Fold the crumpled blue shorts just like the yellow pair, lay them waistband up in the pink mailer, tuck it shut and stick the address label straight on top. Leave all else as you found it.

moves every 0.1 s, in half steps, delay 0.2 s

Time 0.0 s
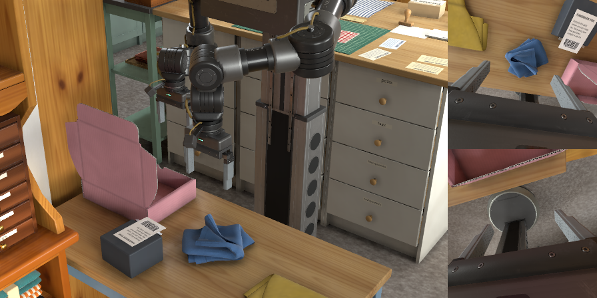C529 R463742725500600500423500564110e482710797 L491717605500600500423500564110e549635607

hold
L503506507
L509514520e507496497
L515526535e511492496
L521536548e511496496
L526542557e510502498
L527544561e510510500
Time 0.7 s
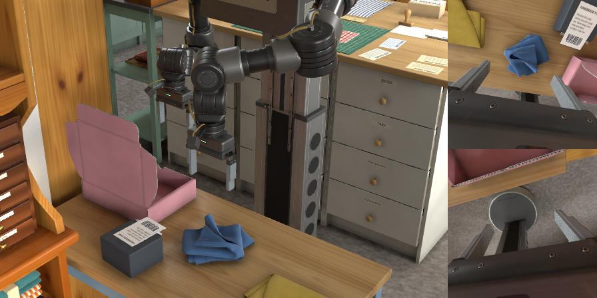C529 R463742725500600500423500564110e482710797 L493721610500600500423500564110e550635607

L526544558
L526544557
L528542555
L528542555
L525536550
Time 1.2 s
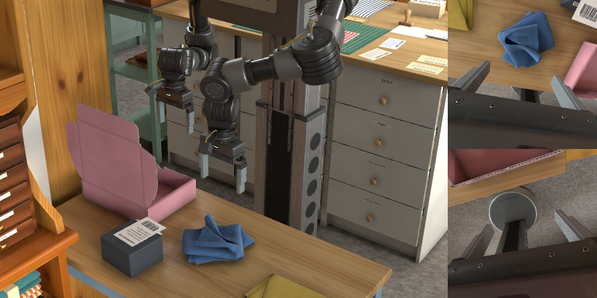C529 R463742725500600500423500564110e482710797 L500733625500600500423500564110e552639607

L518528539
L511518524
L504508511
hold
hold
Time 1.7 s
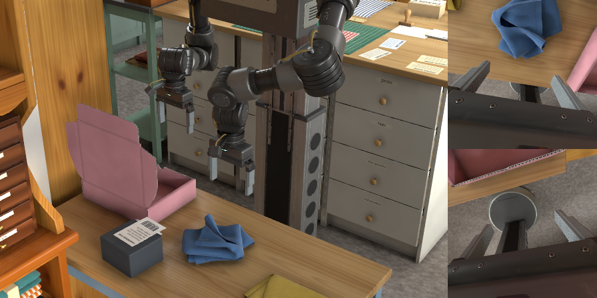C529 R463742725500600500423500564110e482710797 L505741635500600500423500564110e554647609

L498500500500500500460
L488504498500502500460
L474508498500502500460
L460516496500504500460
L448522494500506500460
L444522494500506500473
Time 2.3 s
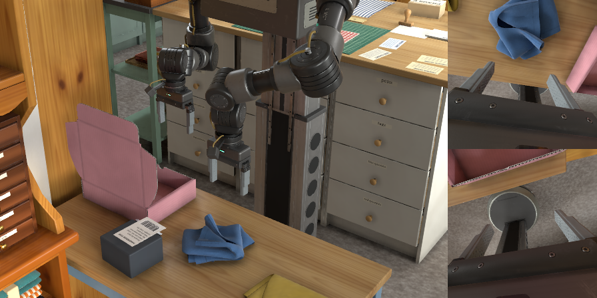C529 R463742725500600500423500564110e482710797 L503742635500600500424500565088e552648610

L442520495500506500500
L444520496e448504524
L446522498500504502500
L448526496500506502500
L456534497
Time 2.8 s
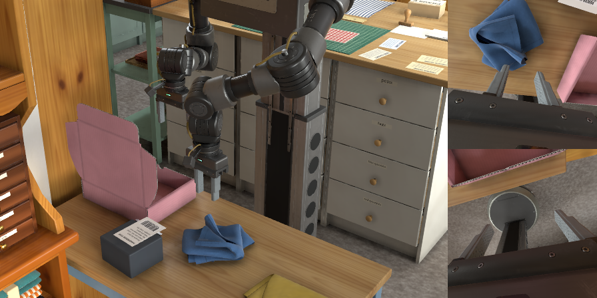C529 R463742725500600500423500564110e482710797 L488748634500600501427500569047e539651616

L464544499
L474548498
L480542497
L486530498
L492516499
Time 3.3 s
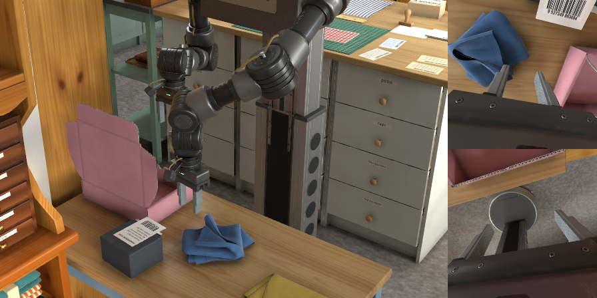C529 R463742725500600500423500564110e482710797 L477758633500600501429499570047e528656624

hold
hold
hold
L502522498
L505544497
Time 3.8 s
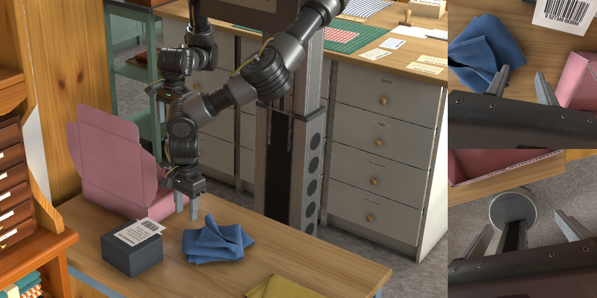C529 R463742725500600500423500564110e482710797 L475762633500600501429499571047e526658627

L504554501
L500548500
L502532500
hold
hold
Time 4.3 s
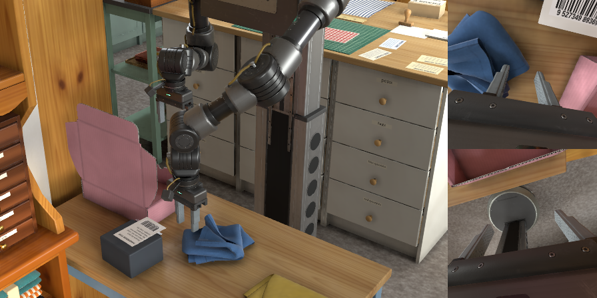C529 R463742725500600500423500564110e482710797 L476772632500600501429499570047e524664633

hold
L500502500
L500506502
L500508502
L500508500
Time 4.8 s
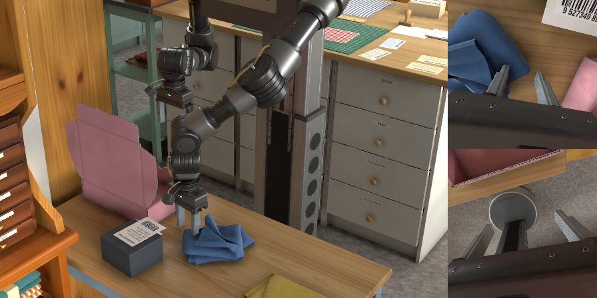C529 R463742725500600500423500564110e482710797 L476773632499600501429499570047e524665634

L502510500
L502512500
L500510502
L500508502
L500508500
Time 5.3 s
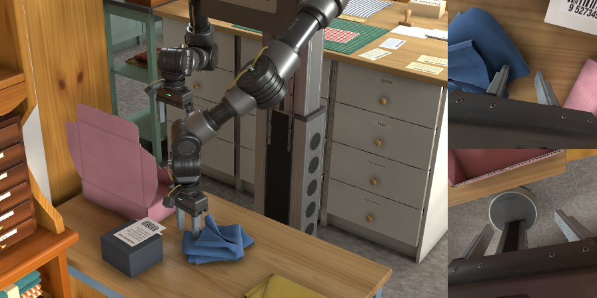C529 R463742725500600500423500564110e482710797 L476776632499600501429499570047e524667635

L500510500
L500510500
L500510500
L500508500
L500508500
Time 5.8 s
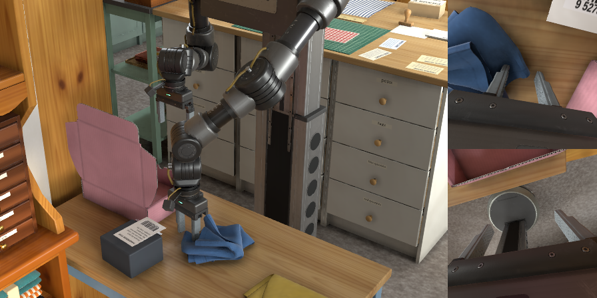C529 R463742725500600500423500564110e482710797 L476778632499600501429499570047e523669638

L500510502
L502512502
L500498500
L500498500
hold
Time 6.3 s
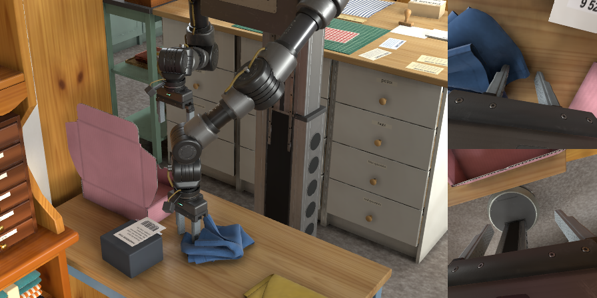C529 R463742725500600500423500564110e482710797 L476780632500600500429500570047e522670639

hold
hold
hold
L500502500500500500497
hold
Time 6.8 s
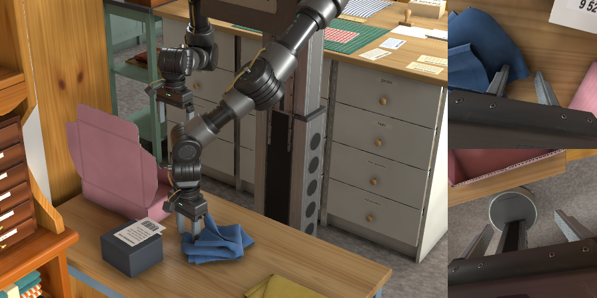C529 R463742725500600500423500564110e482710797 L476779632500600500429499570047e522669639

hold
L500500502500500500497
L500500502500500500497
hold
L500502500502500500497
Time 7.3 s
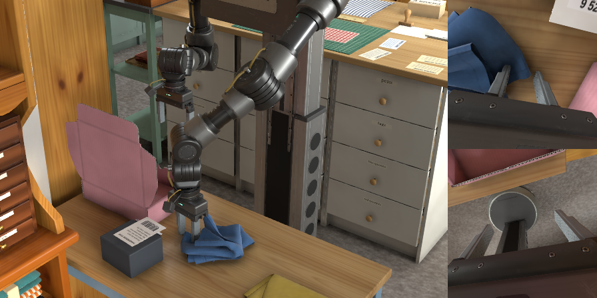C529 R463742725500600500423500564110e482710797 L476779632500600500429500570043e522669639

hold
L500500502500500502497
hold
L500502500500500500497
hold
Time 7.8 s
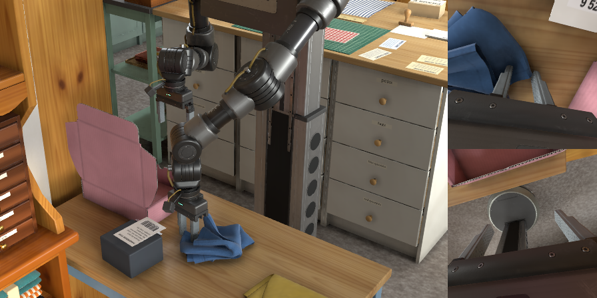C529 R463742725500600500423500564110e482710797 L476779633500600500429500570035e522669639

L500502500500502500497
hold
L500504500502500500497
hold
L498502502500500500497
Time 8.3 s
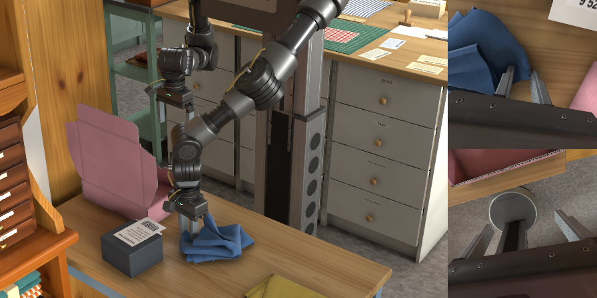C529 R463742725500600500423500564110e482710797 L476779632500600500430500571030e522669639

hold
L500502502500500500497
L500504500
L500504500502500500497
L500502500
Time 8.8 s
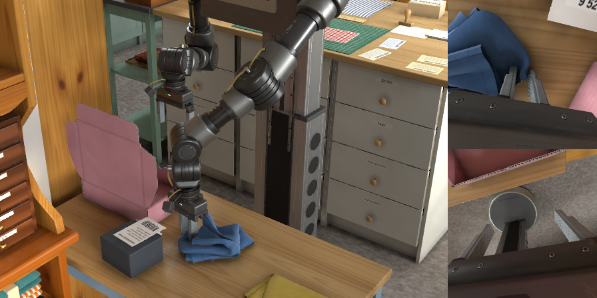C529 R463742725500600500423500564110e482710797 L476780633500600500429500571022e522670639

L500502500502500502497
hold
L500504502500500500497
hold
L500502502500500500497
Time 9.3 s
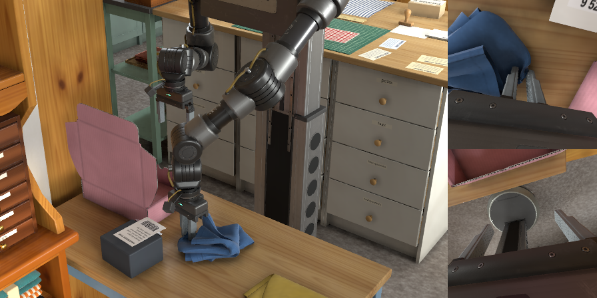C529 R463742725500600500423500564110e482710797 L476780632499600500429499571016e523670639

hold
L500504500502500500497
hold
L500502502500500500497
hold
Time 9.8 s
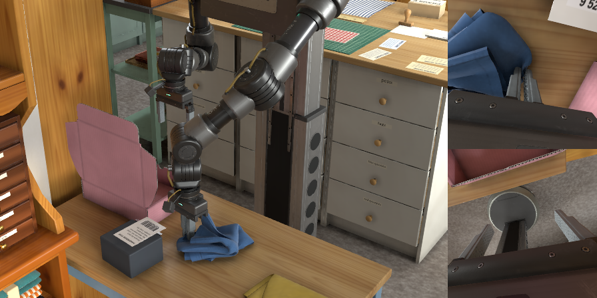C529 R463742725500600500423500564110e482710797 L476780632500600500429500571008e522670639

hold
hold
hold
L500504500500500500507
hold
hold
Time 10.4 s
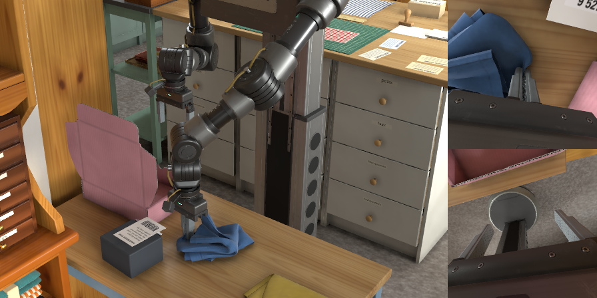C529 R463742725500600500423500564110e482710797 L476779633500600500429500571004e522670639

hold
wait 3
L502492498502500500490
L504478499
L509464497502502500500
L514452498500506500500
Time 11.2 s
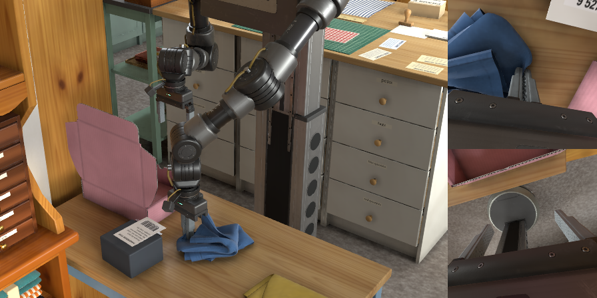C529 R463742725500600500423500564110e482710797 L476779633500600500429500571004e523669638

L518446499500508500500
L522446501500510500500
L522448503500510500500
L524448504502510500500
L524448504502510498500e523464467
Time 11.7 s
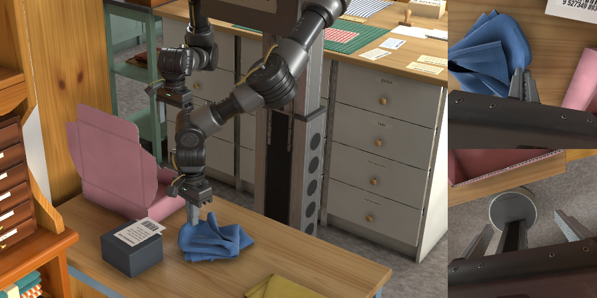C529 R463742725500600500423500564110e482710797 L480767632499600500433499575003e530662627

L523448506500510498500e519464470
L521448505500510500500e518466472
L522450503500510500500
L520448501500514498500
L518446501500518498500
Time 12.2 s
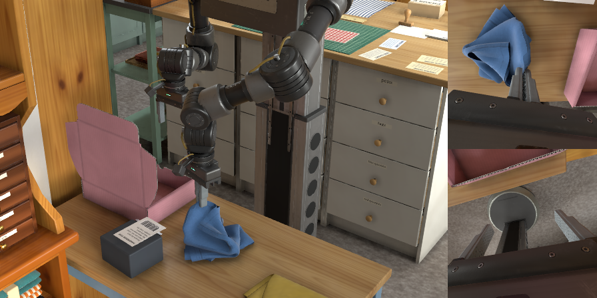C529 R463742725500600500423500564110e482710797 L486753634499600500441499580003e537654618

L518446501502520500500
L518446503502522500500
L518444501500522500500e507448481
L518444503500522498500e501438482
L516446500500522498500e502442484
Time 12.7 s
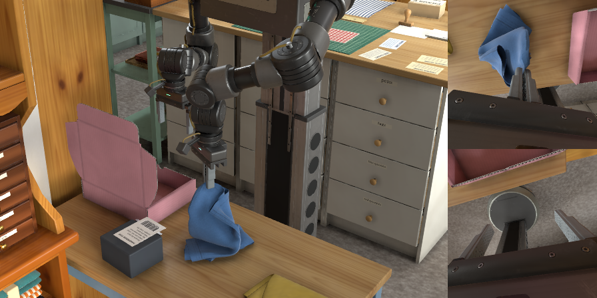C529 R463742725500600500423500564110e482710797 L491740634499600501452499588003e543645612

L516448500500520500500e504444486
L516446500500520500500e504440488
L516444502500522500500e508442489
L516446502502522498500
L518446501500520498500
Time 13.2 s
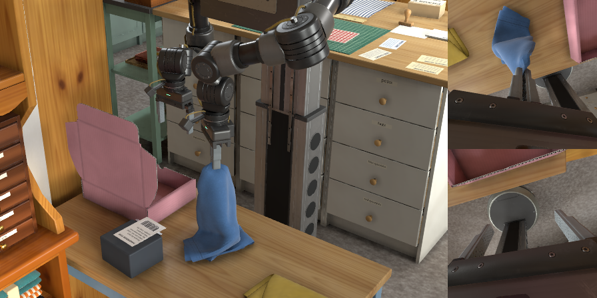C529 R463742725500600500423500564110e482710797 L496724634499600500472500596003e544629608

L516444500500520500500e511446492
L516446500500522500500e511438496
L516444500500522500500e512442498
L514446502500522500500e514452498
L510444502500522498500e510452500
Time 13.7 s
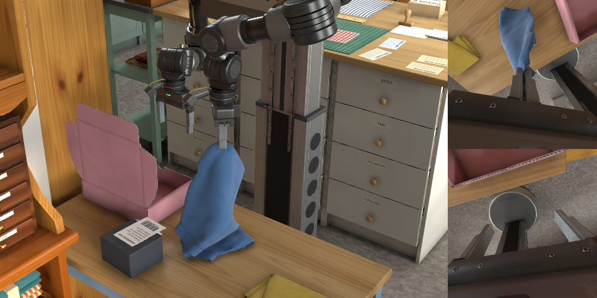C529 R463742725500600500423500564110e482710797 L500709634499600500492499600003e547615606

L504446501500522498500e503444505
L504446501500520500500e507436507
L506444501500520500500e511442508
L506440501502522500500e515450508
L504442499500522500500
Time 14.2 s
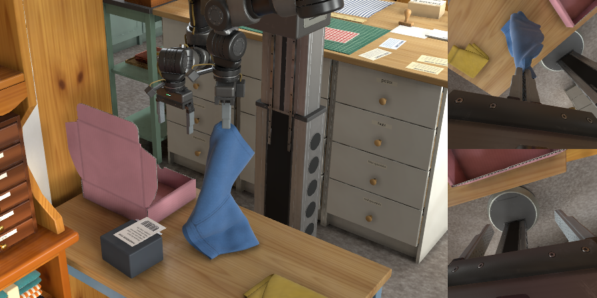C529 R463742725500600500423500564110e482710797 L502695635499600500512500599003e550601607

L504442499500522500500
L504442501500522500500e512448514
L504444501500522498500e511436518
L502442500500522498500e513440518
L502442500500522500500e518454515
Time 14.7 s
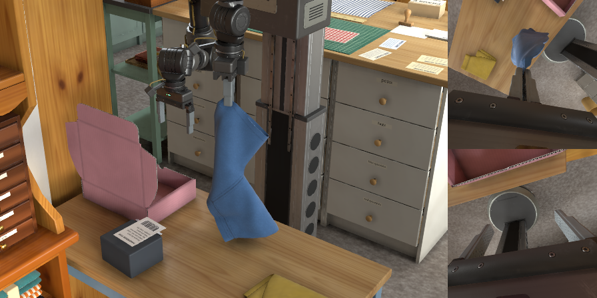C529 R463742725500600500423500564110e482710797 L504681635499600501529499596003e554588609

L506444499500520500500e520462513
L507444497500522500500e522462513
L504442499500522500500
L502442500500522500500
L502444502500520500500e517456521
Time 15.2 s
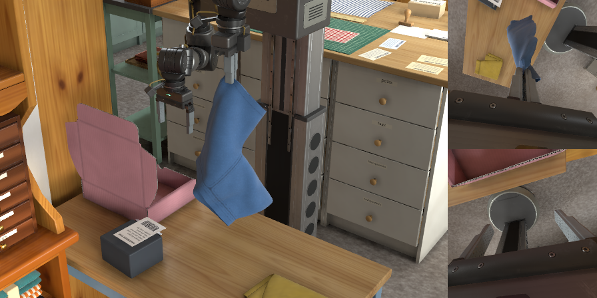C529 R463742725500600500423500564110e482710797 L505665634500600501550499587003e559575613

L502456502500516500500e514456524
L502466500500512500500e509464522
L502482500e504482511
L500494498500502500500
hold
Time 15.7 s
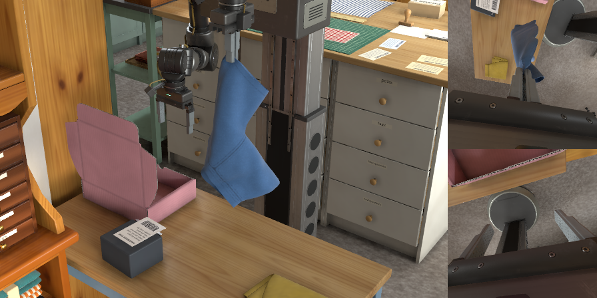C529 R463742725500600500423500564110e482710797 L505652635500600501563500577003e563565618

hold
hold
hold
hold
hold
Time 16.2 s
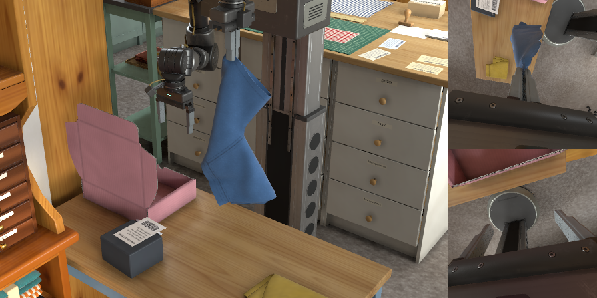C529 R463742725500600500423500564110e482710797 L505651634500600501564499577003e563564618

hold
hold
hold
hold
hold
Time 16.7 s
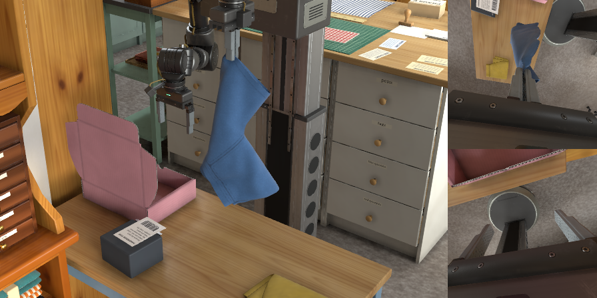C529 R463742725500600500423500564110e482710797 L505651634500600501564500577003e563564618

hold
hold
hold
hold
hold
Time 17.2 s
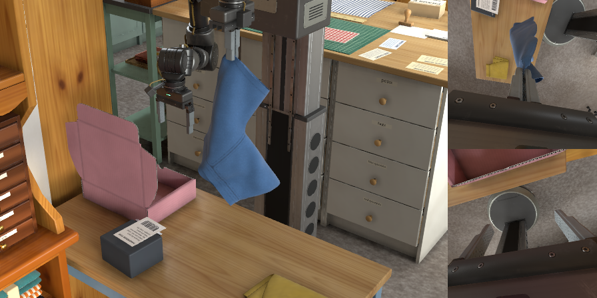C529 R463742725500600500423500564110e482710797 L505651634500600501564500577003e563564618

hold
hold
hold
hold
hold
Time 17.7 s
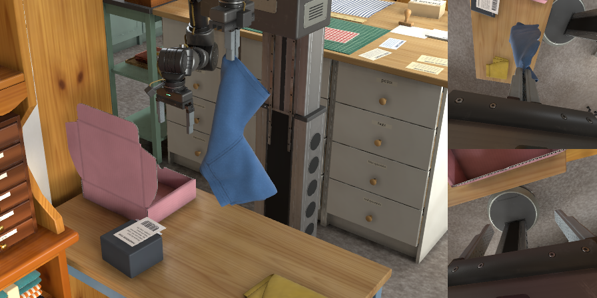C529 R463742725500600500423500564110e482710797 L505651634500600501564500577003e563564618

hold
hold
hold
hold
hold
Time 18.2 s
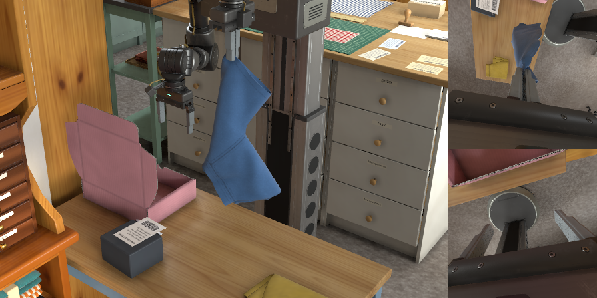C529 R463742725500600500423500564110e482710797 L505651634500600501564500577003e563564618

hold
hold
hold
hold
hold
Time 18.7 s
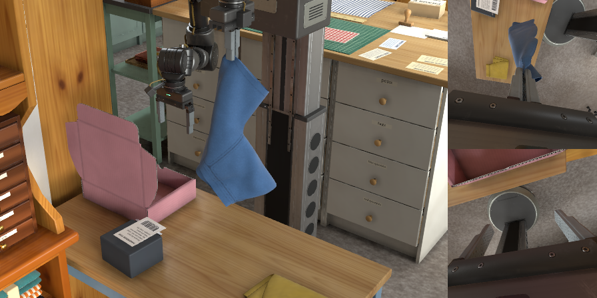C529 R463742725500600500423500564110e482710797 L505651634500600501564500577003e563564618

hold
hold
hold
hold
hold
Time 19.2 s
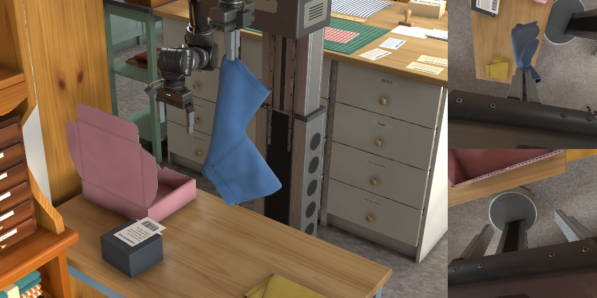C529 R463742725500600500423500564110e482710797 L505651634500600501564500577003e563564618

hold
hold
hold
hold
hold
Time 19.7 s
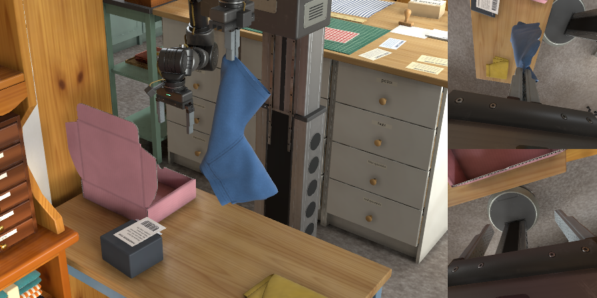C529 R463742725500600500423500564110e482710797 L505651634500600501564500577003e563564618

hold
hold
hold
hold
hold
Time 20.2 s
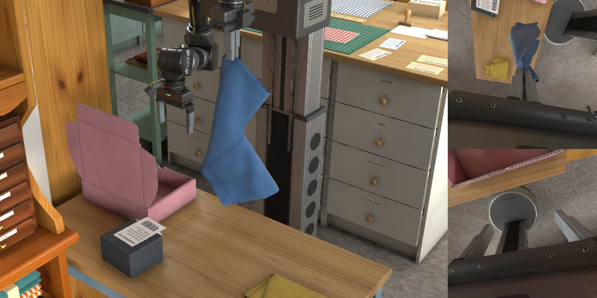C529 R463742725500600500423500564110e482710797 L505651634500600501564500577003e563564618

hold
hold
hold
hold
hold
